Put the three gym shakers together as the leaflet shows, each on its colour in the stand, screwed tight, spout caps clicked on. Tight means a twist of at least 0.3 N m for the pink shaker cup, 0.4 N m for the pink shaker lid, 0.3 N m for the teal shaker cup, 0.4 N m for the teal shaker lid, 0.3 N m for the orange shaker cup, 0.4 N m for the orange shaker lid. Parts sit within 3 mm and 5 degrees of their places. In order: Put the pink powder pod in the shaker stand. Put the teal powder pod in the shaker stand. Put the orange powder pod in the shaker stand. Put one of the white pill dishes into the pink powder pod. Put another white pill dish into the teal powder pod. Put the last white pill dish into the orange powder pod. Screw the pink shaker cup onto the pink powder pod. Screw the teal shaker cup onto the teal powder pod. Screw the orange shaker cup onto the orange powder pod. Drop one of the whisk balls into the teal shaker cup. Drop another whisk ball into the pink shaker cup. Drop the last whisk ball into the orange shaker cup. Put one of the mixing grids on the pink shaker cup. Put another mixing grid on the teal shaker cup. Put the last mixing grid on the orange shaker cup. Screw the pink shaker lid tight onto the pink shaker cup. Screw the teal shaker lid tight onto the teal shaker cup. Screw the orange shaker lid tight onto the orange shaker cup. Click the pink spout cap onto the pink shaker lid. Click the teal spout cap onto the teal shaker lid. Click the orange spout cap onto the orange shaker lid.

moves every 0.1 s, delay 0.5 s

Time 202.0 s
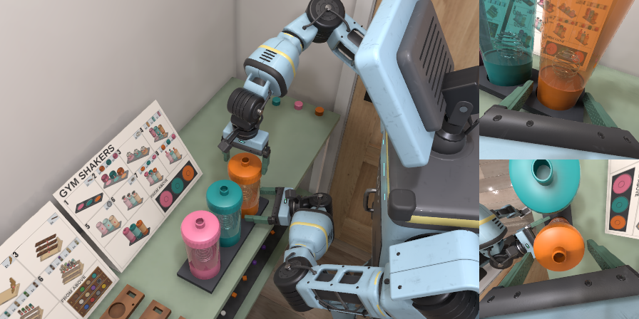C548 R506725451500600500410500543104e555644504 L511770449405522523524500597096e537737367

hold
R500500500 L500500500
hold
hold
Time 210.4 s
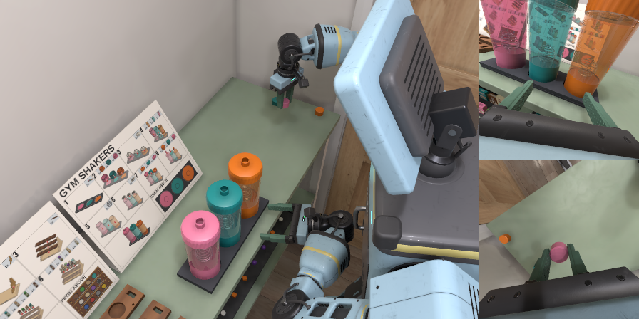C548 R538738529499600501428500430032e615680527 L520766431405522524524500597096e536744350

R472479443e451480488
R473479442e450481484
R473478442
R473479442
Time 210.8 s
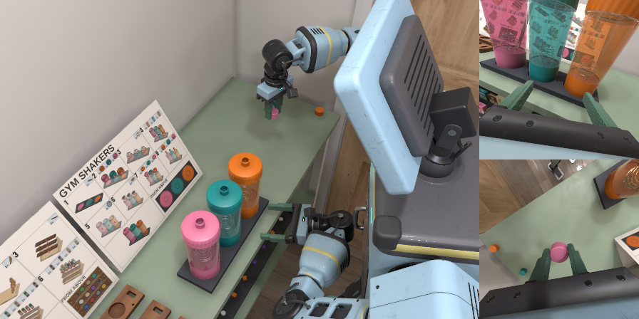C548 R527729504500600500429500430032e600676527 L520766431405522524524500597096e536744350

R473479443
R473481444
R473482444e457482462
R472483443e458482456
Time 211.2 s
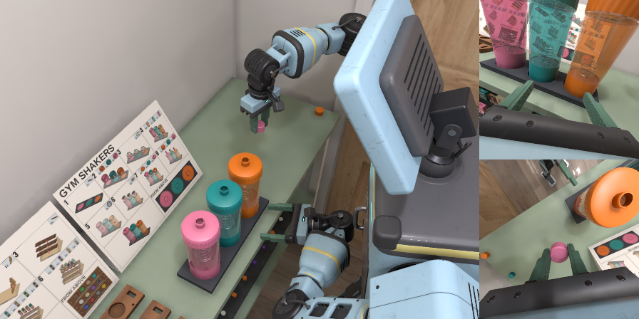C548 R515719479500600500429500430032e579667522 L520765431405522524524500597096e536744350

R472484441e460485452
R472488441e463490450
R473492440e467493446
R473498441
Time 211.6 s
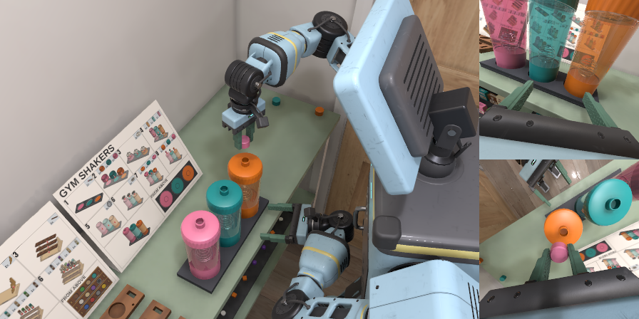C548 R503711454500600500429500430032e558660509 L520766431405522524524500597096e536744350

R474506444
R478520454
R483528467
R489529481
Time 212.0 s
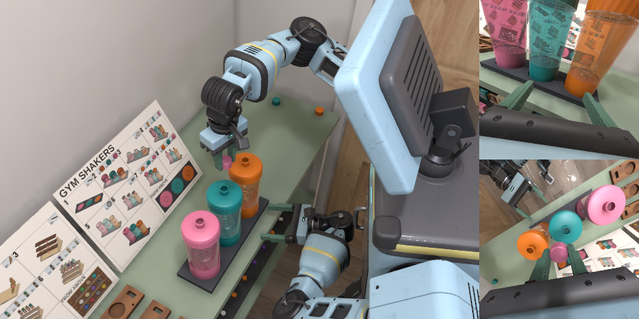C548 R492704429500600500429500430032e541653488 L520766431405522524524500597096e536745350

R495526492
R498515498
R500506500
hold
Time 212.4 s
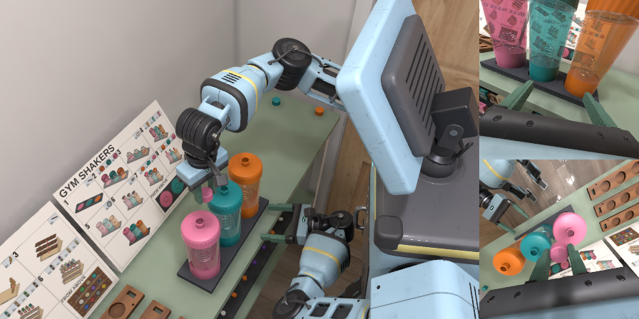C548 R481707405501600500429501430032e529655465 L520766431405522524524500597096e536744350

hold
hold
R499503502
R498507502
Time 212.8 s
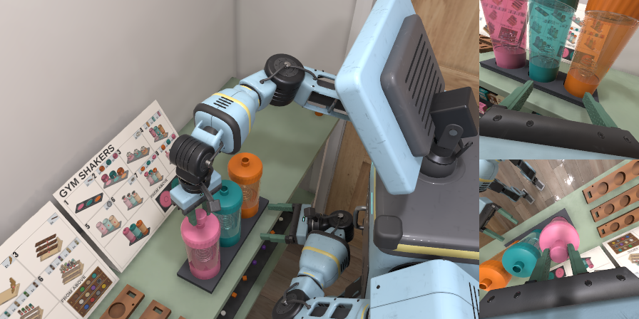C548 R478717400500600500429500430032e527660460 L520766431406522524525500597096e536744350

R499512501
R500515500
R500514500
R500511501
R500509500
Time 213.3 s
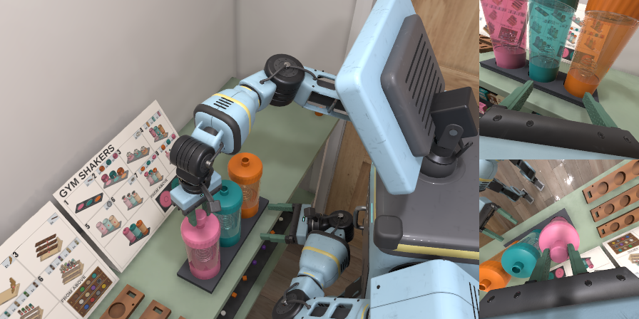C548 R478717400500600500429500430032e527661460 L520766431406522524525500597096e536744350

R500509500
hold
hold
hold
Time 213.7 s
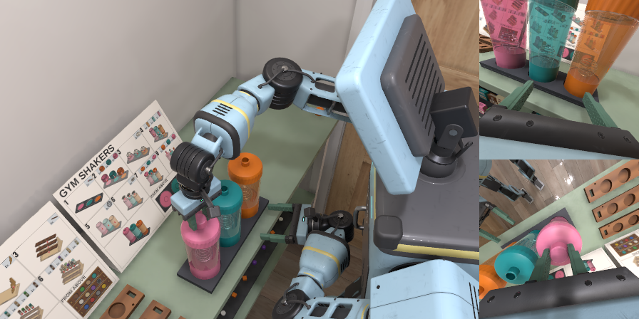C548 R478723400500600500429500430032e526663460 L520766431406522524525500597096e536744350

hold
R499500500
hold
hold
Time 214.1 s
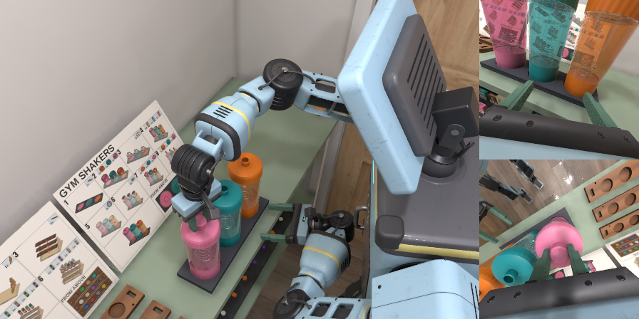C548 R478724400499600500429499430032e526664460 L521766431406522524525500597096e536744350

R500501500
R500501500500500500524
hold
hold
hold
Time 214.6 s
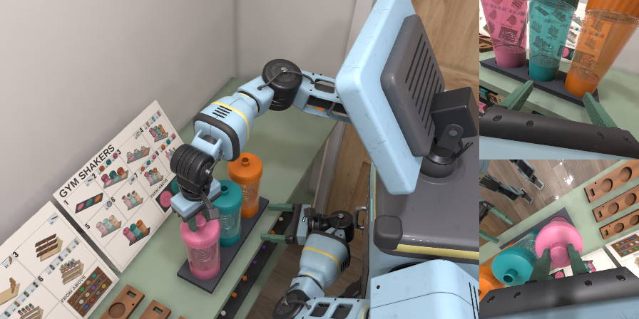C548 R478724400500600500429500430032e526664460 L520766431406523524525500597096e536744350

R500499500
R501493500
R501485501
R502471506
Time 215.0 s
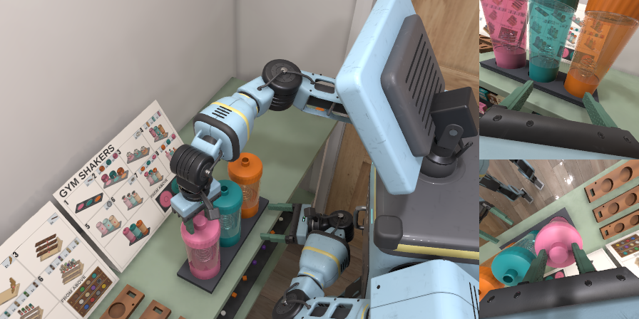C548 R478724400500600500429500430055e526664460 L520766431405522524525500597096e536744350

R502460511
R504462523
R506474538501500500500
R509488551
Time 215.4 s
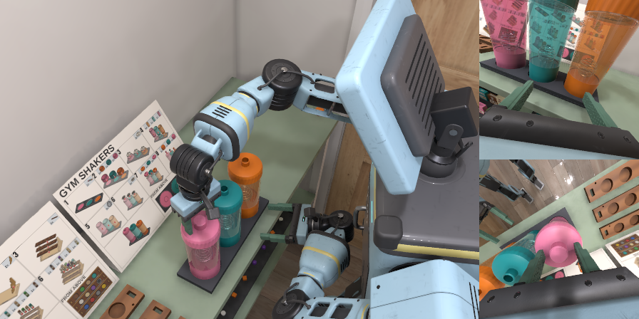C548 R478722400500600500429500430056e526663460 L520766431405522524525500597096e536744350

R511500560
R512510564501500500500
R513516562
R514520561501500501500
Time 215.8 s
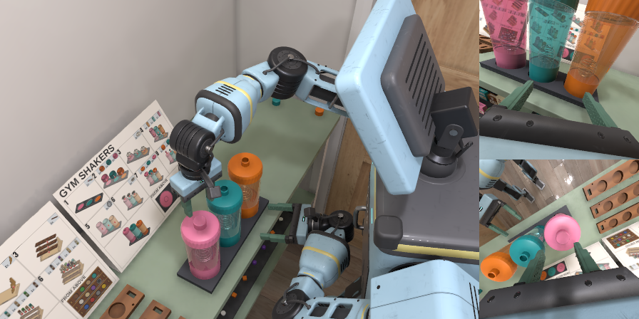C548 R479709405500600500429500430056e529656464 L520765431405522524525500597096e536744350

R515522561
R515522560e533511538
R515522561
R515522559501500500500
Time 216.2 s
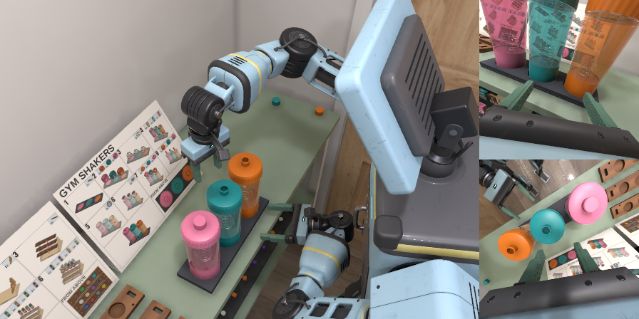C548 R483707430499600501429500430056e537656484 L520766431406522524525500597096e536744350

R516523558
R517523559501500501500
R518521559
R519521559e536510518
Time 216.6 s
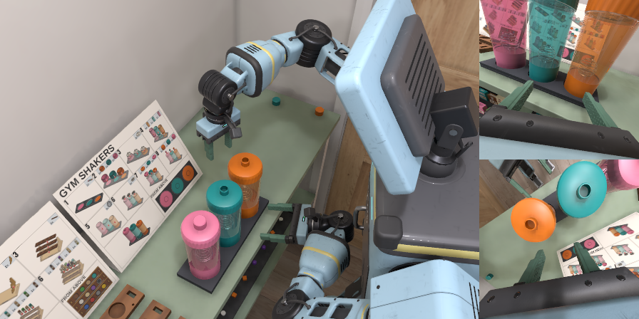C548 R489716456498600502429500430056e551662503 L520766431406522524525500597096e536744350

R520522560501500500500
R521522559
R522524558501500500500
R522522558501500501500
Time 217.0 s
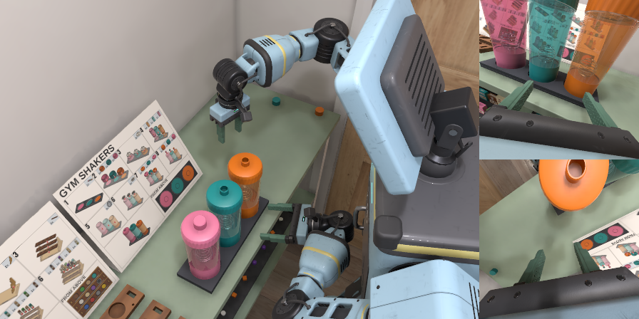C548 R496726482497600503429500430056e566668516 L520766431406522524525500597096e536744350

R523522558501500501500
R524522558501500501500
R525522557
R526521556501500501500e517504502
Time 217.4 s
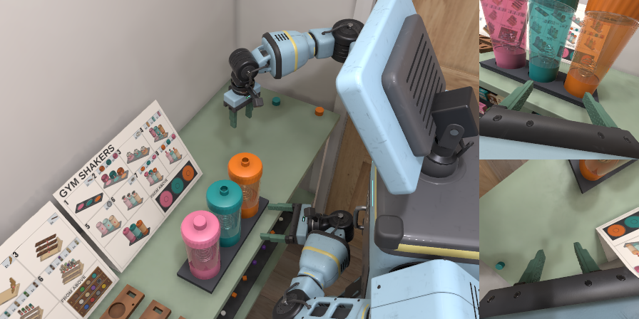C548 R504736508497600503429500430056e581674523 L520766431406522524525500597096e536744350

R526521556e511503501
R527523557
R528526555501500500500
R527526553
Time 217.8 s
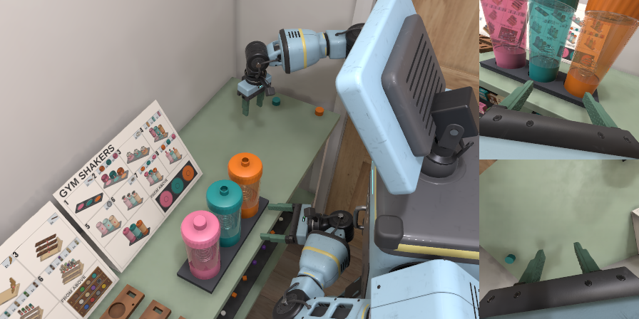C548 R514745533496600504429500430056e592678526 L520766431406522524525500597096e536744350

R525527548502500501500
R519526536
R512522522
R505514510
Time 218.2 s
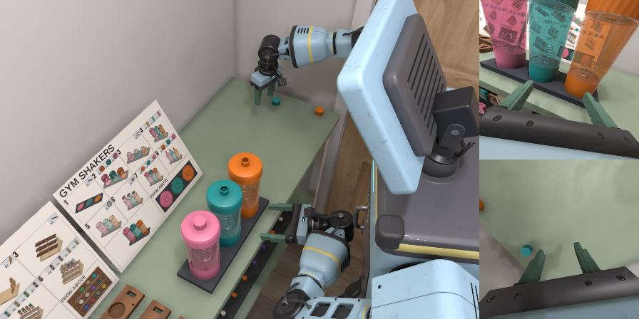C548 R525755557495600504429499430056e597681527 L520766431406522524525500597096e536744350

hold
R499500500
hold
R500500500
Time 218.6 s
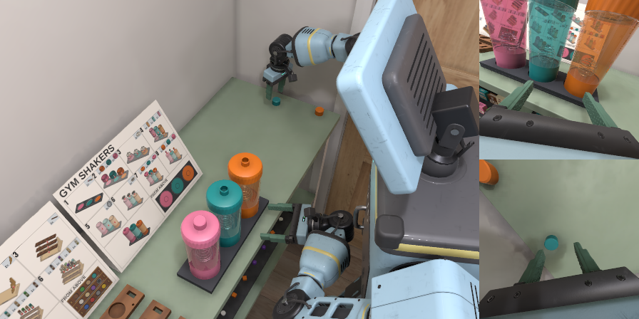C548 R536766577494600506429500430056e594686526 L520766431406522524525500597096e536744350

hold
hold
R501503499
R501507499
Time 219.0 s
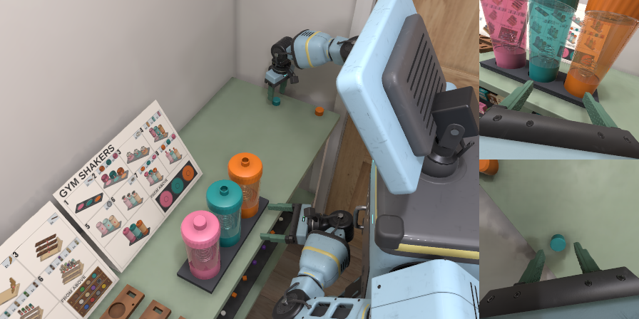C548 R537770580494600506429500430056e591688525 L520766431405522524525500597096e536744350

R501512499
R500514500
R500514501
R500514500
R500509500
hold
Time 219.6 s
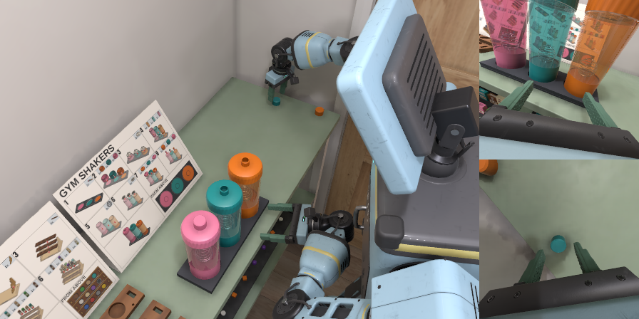C548 R538771580494600506429500430056e591688525 L520766431406522524525500597096e536744350

hold
hold
R501500500500500500465
hold
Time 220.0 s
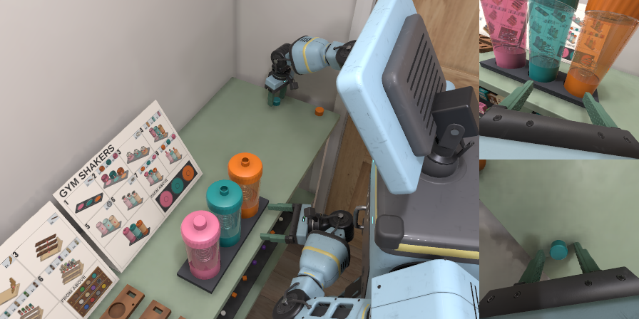C548 R538777580494600506429500430056e589692524 L520766431406522524525500597096e536744350

R500500500
hold
hold
hold
R500494498
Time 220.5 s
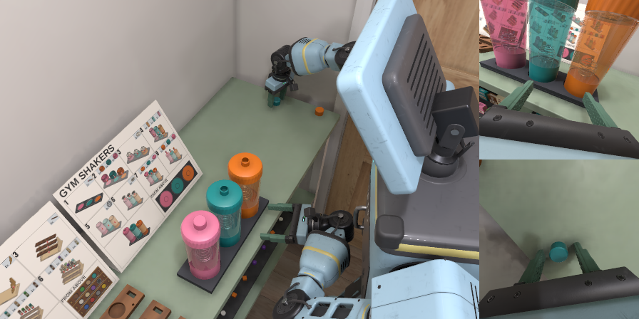C548 R538778580494600506429500430055e589692524 L520766431406522524525500597096e536744350

R498484494
R495473484
R491466471
R488463459
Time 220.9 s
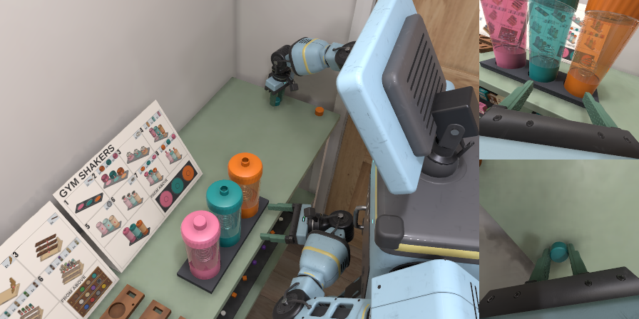C548 R538778580494600506429500430032e589692524 L520766431406522524525500597096e536744350

R485464452
R484466448
R483469446
R482471444
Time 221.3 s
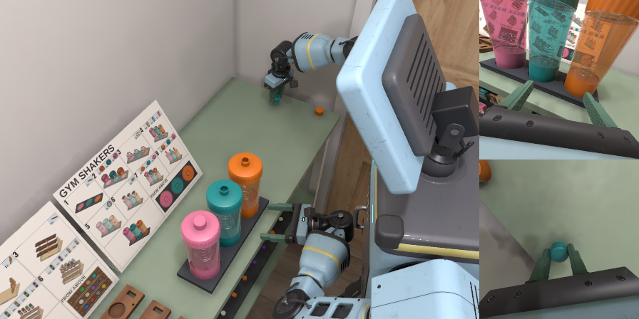C548 R536770575494600507429500430032e594688526 L520766431405522524525500597096e536744350

R482473443e496492500
R482474444e490491500
R482473444
R483474444
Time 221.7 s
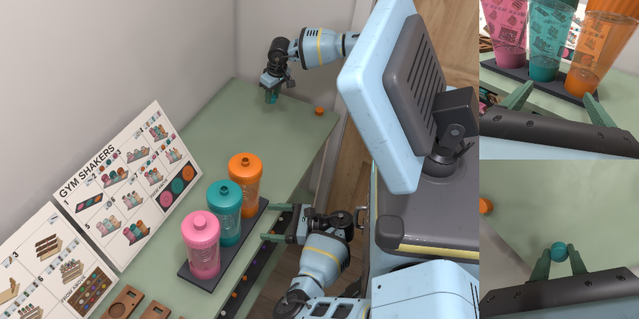C548 R530754555493600507429500430032e604682527 L520766431405522524525500597096e536744350

R483473443
R483475442
R483476443e469487495
R483476444e465484492
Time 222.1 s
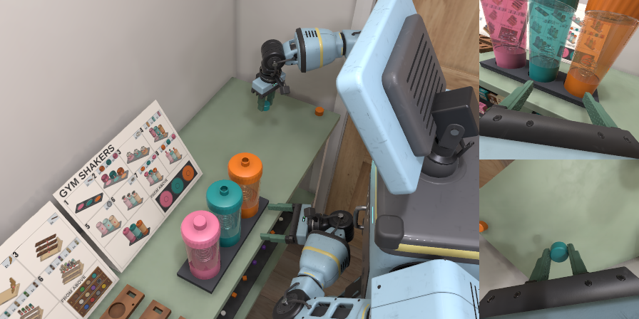C548 R523743531493600507429500430032e604679527 L520766431406522524525500597096e536744350

R483476444e462484489
R482476443e460484486
R482477443e457483482
R482476443e457482478
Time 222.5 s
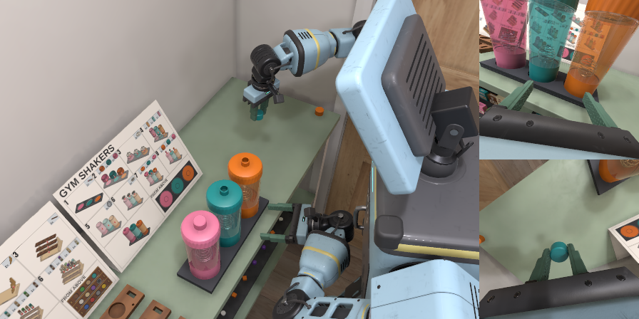C548 R516731506493600507429500430032e594675526 L520766431405522524524500597096e536744350

R482478443e457482474
R481480442
R482483443
R482485442
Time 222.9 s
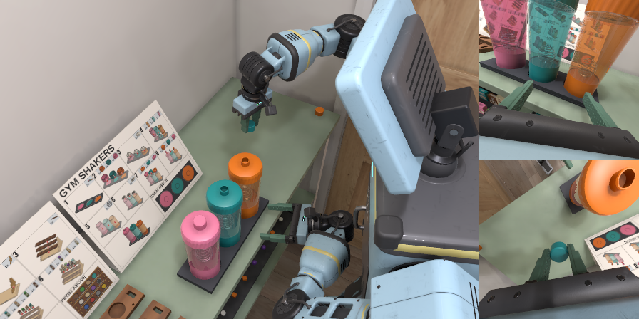C548 R508721482494600507429500430032e579669522 L520766431405522524524500597096e536744350

R482490441
R483499445
R486509452e472497465
R490516467
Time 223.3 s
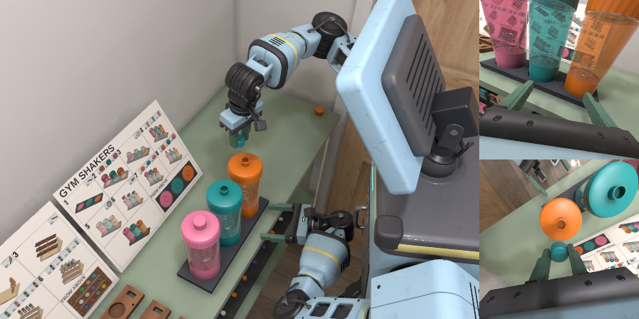C548 R501712457494600507429500430032e560661510 L520766431405522524524500597096e536744350

R495520483
R498516494
hold
hold
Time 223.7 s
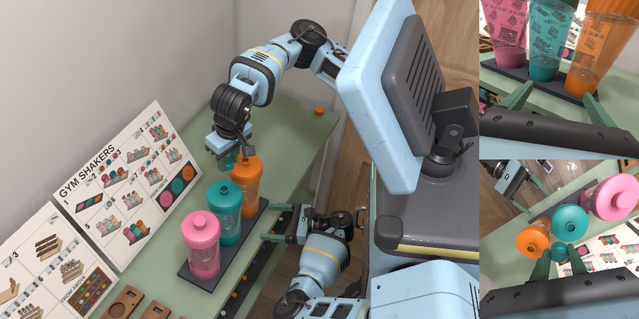C548 R494709433494600507429500430032e543657494 L520766431405522524524500597096e536744350

R500500500
hold
hold
hold
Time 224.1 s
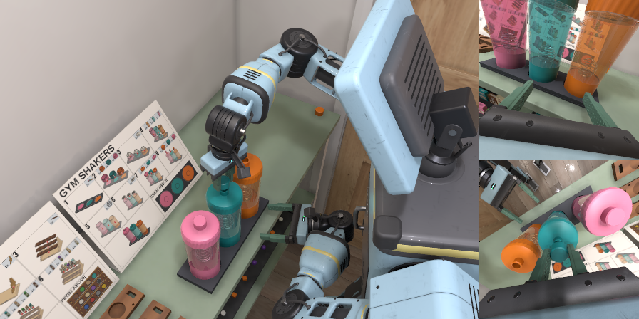C548 R492716426494600506429500430032e538659486 L520766431405522524525500597096e536744350

R500503501
R500507501
R500512501
R500515500
R500514500
R500511500
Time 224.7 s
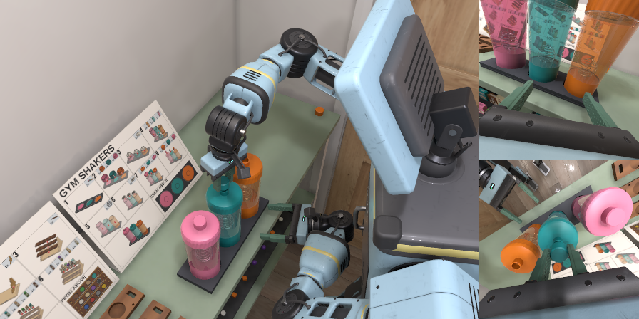C548 R491717426494600506429500430032e537659486 L520766431406522524525500597096e536744350

R500509500
R500509500
hold
R499508501
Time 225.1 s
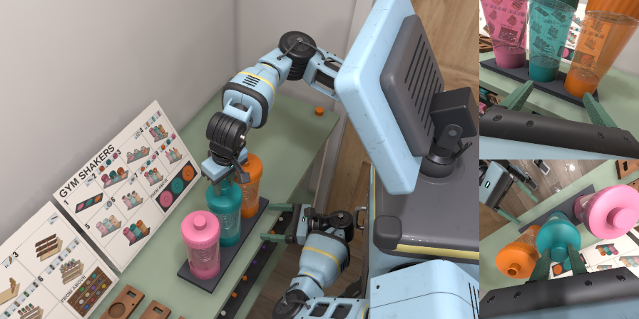C548 R492722426494600506429500430032e537661487 L520766431406522524525500597096e536744350

hold
hold
R499500500
hold
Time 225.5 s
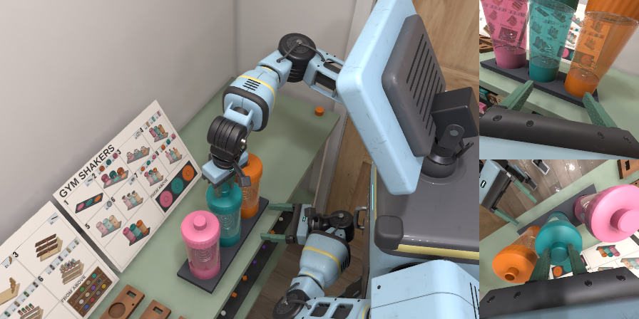C548 R492724426493600506429500430032e537663487 L521765431405522524525500597096e536744350

R499501500
hold
R500500500
hold
hold
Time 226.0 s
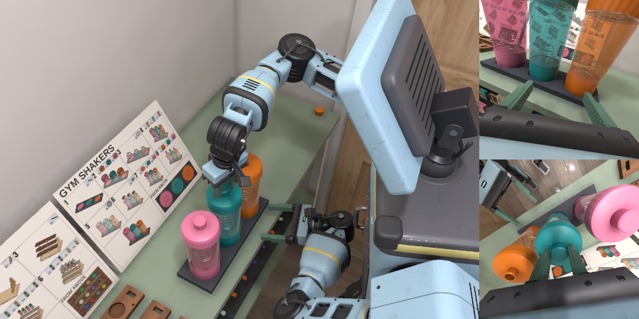C548 R492724426494600506429500430032e537663487 L520766431406523524525500597096e536744350

hold
hold
R500500500500500500524
hold
hold
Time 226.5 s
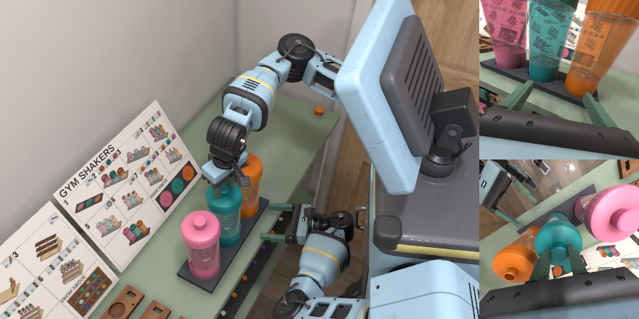C548 R492724426494600506429500430032e537663487 L520766431405522524525500597096e536744350

hold
R500496500
R500488501
R501475504
R504463508
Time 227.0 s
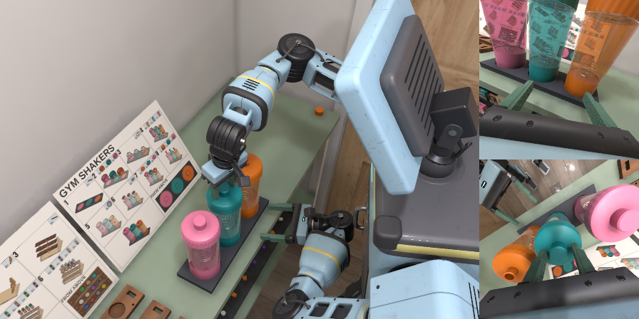C548 R492724426494600506429500430055e537663487 L520765431405522524525500597096e536744350

R511461517499499500500
R519471529499498499500
R526487541499497498500
R531501550499496498500
